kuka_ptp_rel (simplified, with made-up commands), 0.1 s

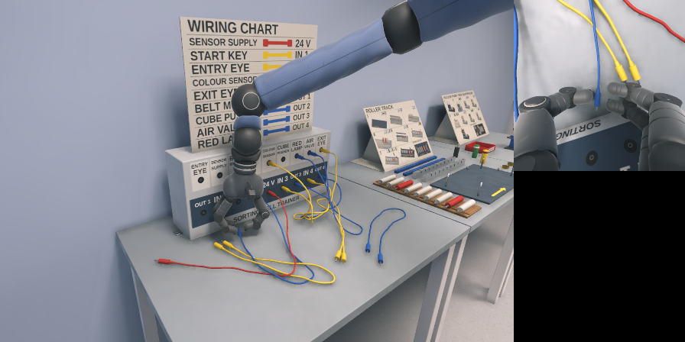R joints 73 38 -101 86 -61 -12 84, 797 -233 28, 6 8 -100, 62 78 10, 20, tips 0 -22 159, 15 21 160, -15 21 160. Torso joints 847. Base. Camera 294 329 493, 58 -74 -36, -79 -61 -1

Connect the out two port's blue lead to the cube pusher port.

PTP_REL {A1 -0.41, A2 -0.20, A3 0.05, A4 -0.63, A5 0.21, A6 0.12, A7 -0.04}
GRIP(15.1)
